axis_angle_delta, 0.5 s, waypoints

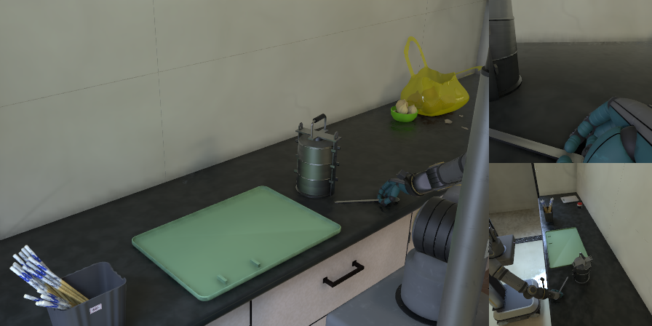R 487 -391 -1, 43 48 -76, 75 -67 0, 1, tips 15 27 90, 16 45 91, 6 36 57. Base. Camera -385 852 819, 69 -58 -43, -65 -76 -1

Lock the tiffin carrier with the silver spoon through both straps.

position: 0.0 0.0 0.6; gripper: 0.0; thumb: 0.0 0.1 -0.1; index: 0.0 -0.2 -0.1; middle: 0.0 0.0 -0.1
base: 0.0 0.0 0.0
